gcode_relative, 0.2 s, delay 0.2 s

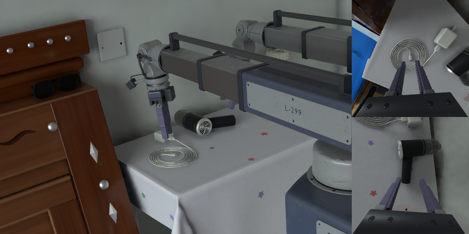R 786 -141 90, 27 20 -94, 94 -26 21, 52. L 741 123 77, -6 -5 -100, 64 -77 0, 26. Camera -533 888 678, 79 -50 -35, -56 -82 -10

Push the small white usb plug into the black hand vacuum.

T1 G91 G1 X0.7 Y0.0 Z-17.8
T2 G91 G1 X-0.8 Y0.0 Z-17.9
